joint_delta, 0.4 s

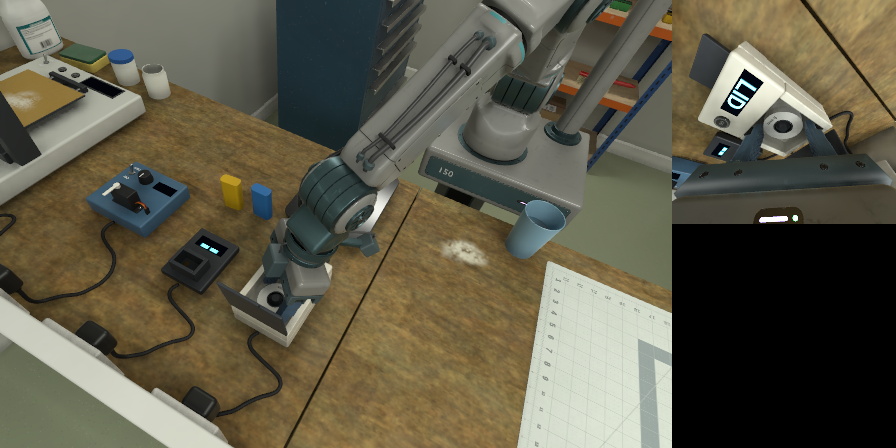R joints 3 44 -20 89 7 32 25, 661 -215 52, 23 -25 -94, 71 70 -1, 59. Torso joints 555. Camera 888 -57 573, -60 -21 -77, -45 89 10

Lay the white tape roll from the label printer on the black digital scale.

R501502501500501497499500
